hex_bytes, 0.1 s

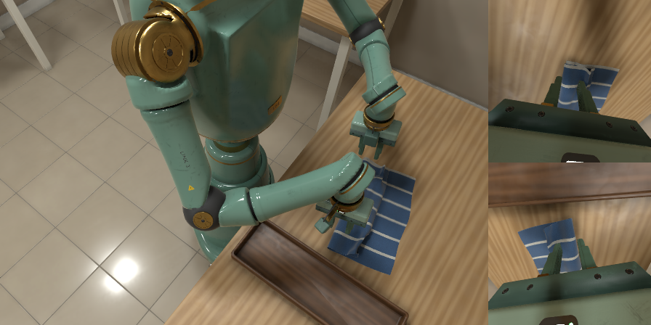R 227 804 341, 12 99 -6, -88 14 45, 30. L 336 804 551, 12 99 -6, 88 -14 -45, 30. Base. Camera 878, 0 84 54, 100 0 0

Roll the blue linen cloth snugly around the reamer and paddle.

800800800800800800B92800800800800800800BA080E800800
